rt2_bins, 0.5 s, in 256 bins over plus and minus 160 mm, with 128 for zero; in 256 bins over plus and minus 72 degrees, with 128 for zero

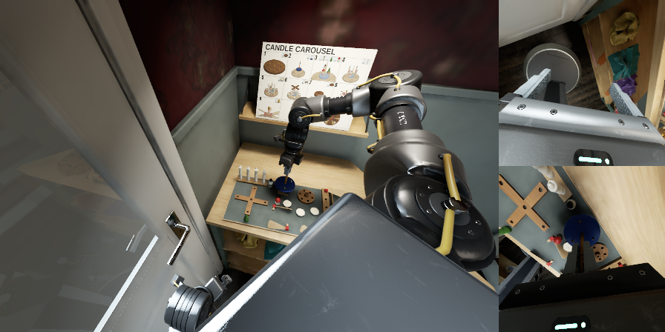R 422 -506 159, 0 0 -100, 25 -97 0, 8. L 253 -19 60, 13 -22 -97, 7 -97 23, 110. Base. Head -38 47. Camera 113 -50 749, 54 -42 -73, -62 -79 0

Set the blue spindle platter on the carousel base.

0 95 113 143 128 128 128 255 128 128 128 128 128 128 0 128 128 128 128 128
